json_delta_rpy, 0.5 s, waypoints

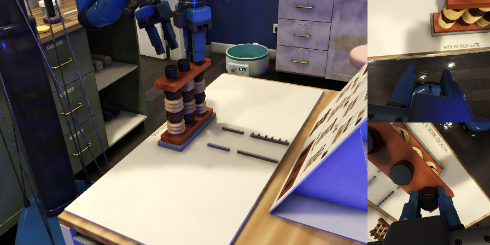R 594 183 206, -1 0 -100, -96 28 1, 30. L 445 218 182, 42 0 -91, 0 -100 0, 41. Base. Camera 1271 -483 559, -64 58 -50, 70 71 -7

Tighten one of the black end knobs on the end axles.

{"right": {"position": {"x": 0.3, "y": 0.0, "z": -0.3}, "rotation": {"roll": 0.2, "pitch": -0.3, "yaw": -21.4}, "grip": 0.48}, "left": {"position": {"x": 0.6, "y": 0.1, "z": -0.2}, "rotation": {"roll": 0.1, "pitch": 0.1, "yaw": 0.1}}, "base": {"forward": 0.1, "left": 0.0, "turn_left": 0.0}}
